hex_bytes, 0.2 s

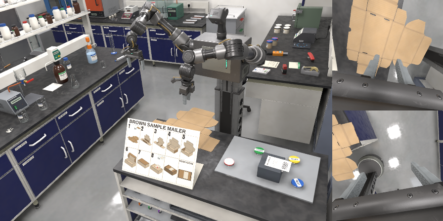R -278 761 1782, 0 100 0, -82 0 57, 110. L 47 870 1454, -6 99 11, 50 -6 86, 41. Base. Camera 1995, -5 54 84, 100 9 0

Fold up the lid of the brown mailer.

8008008008008008000007D27B98767CF826680AAE800800800
